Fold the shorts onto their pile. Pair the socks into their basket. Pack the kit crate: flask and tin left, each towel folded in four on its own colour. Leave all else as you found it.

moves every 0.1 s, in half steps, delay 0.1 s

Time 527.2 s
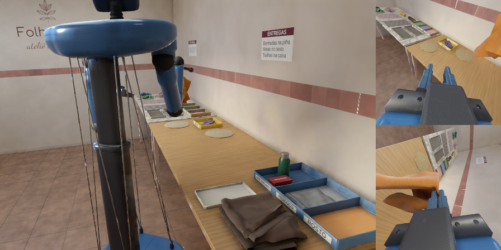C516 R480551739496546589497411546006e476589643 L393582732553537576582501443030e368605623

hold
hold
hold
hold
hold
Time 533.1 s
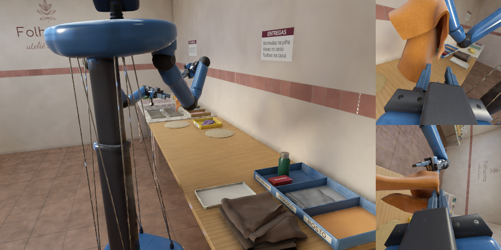C516 R481552726425544549463410524006e498581647 L458585727579514441440501420037e387582687

hold
hold
hold
hold
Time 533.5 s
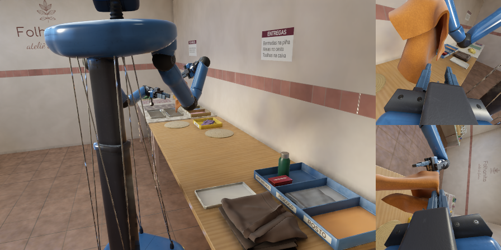C516 R480552726425544549463410524006e498581647 L458585727579514441440501420037e387582687

hold
hold
hold
hold
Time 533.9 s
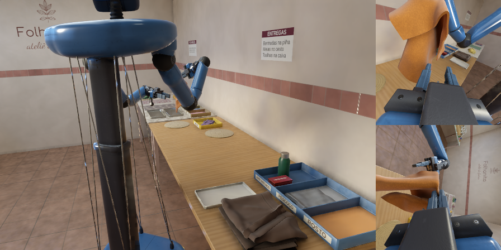C516 R481552726425544549463410524006e498581647 L458585727579514441440501420037e387582687

hold
hold
hold
hold
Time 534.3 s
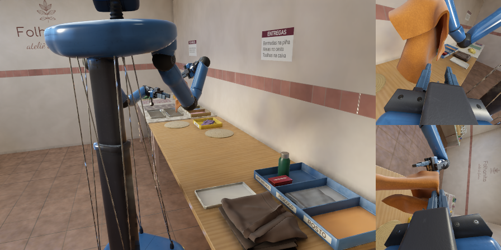C516 R480552726425544549463410524006e498581647 L458585727579514441440501420037e387582687

hold
hold
hold
hold
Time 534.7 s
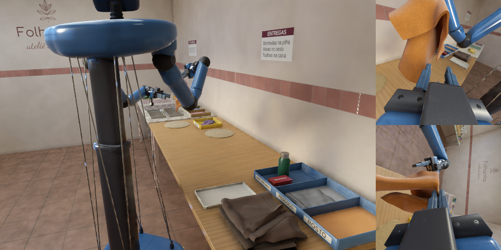C516 R481552726425544549463410524006e498581647 L458585727579514441440501420037e387582687

L502502498498500498503
L506504494496502494497
L508504493495502492500
L511502491493502490494
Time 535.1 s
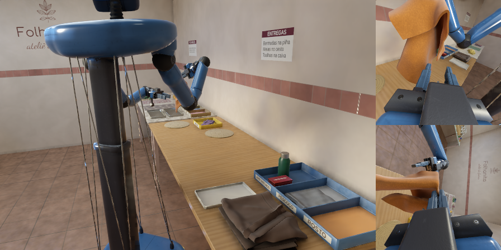C516 R480552726425544549463410524006e498581647 L459586726579510440439501420040e387582687

L513504489491502487500
L515504487489502487500
L517506485489502487500
L517506485489502485497
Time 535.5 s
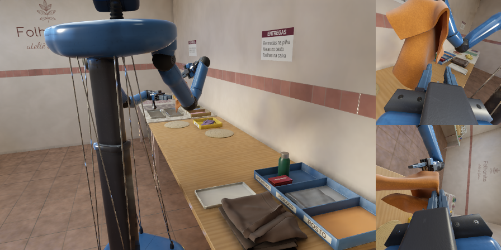C516 R480552726425544549463410524006e498581647 L461587724579500438438501421032e388582686

L517506487487502485500
L517504487487502485500
L517504487489502485500
L515504489489500487500
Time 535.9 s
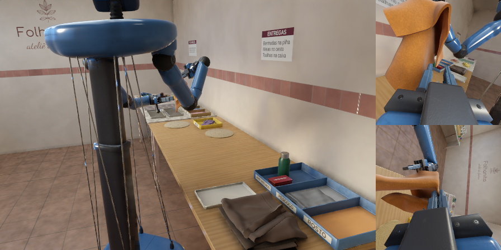C516 R480552726425544549463410524006e498581647 L465589721577485438437500422029e391581686

L513504489491500487500
L513504489493502490497
L511502491493502492507
L506502492494502494500
